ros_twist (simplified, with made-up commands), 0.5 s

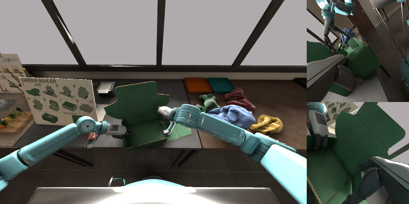R 405 -51 967, 4 2 -100, 87 49 5, 96, tips 15 -13 123, 21 105 124, 4 106 126. L 354 167 872, 3 -12 -99, -24 96 -12, 4, tips 15 -40 123, 21 -59 124, 4 -59 125. Base. Head 0 49. Camera 118 0 1453, 66 0 -75, 0 -100 0

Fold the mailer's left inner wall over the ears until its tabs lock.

right_twist: {linear: {x: 0.027, y: -0.047, z: -0.009}, angular: {x: -0.02, y: 0.08, z: -0.48}}
right_gripper: {position: 0.096}
right_thumb: {thumb_x: 0.000, thumb_y: 0.000, thumb_z: 0.000}
right_index: {index_x: 0.000, index_y: 0.000, index_z: 0.000}
right_middle: {middle_x: 0.000, middle_y: 0.000, middle_z: 0.000}
left_twist: {linear: {x: 0.000, y: 0.000, z: 0.000}, angular: {x: 0.00, y: 0.00, z: 0.00}}
left_gripper: {position: 0.000}
left_thumb: {thumb_x: 0.000, thumb_y: 0.000, thumb_z: 0.000}
left_index: {index_x: 0.000, index_y: 0.000, index_z: 0.000}
left_middle: {middle_x: 0.000, middle_y: 0.000, middle_z: 0.000}
cmd_vel: {linear: {x: 0.000, y: 0.000}, angular: {z: 0.000}}
head: {pan: 0.00, tilt: 0.00}
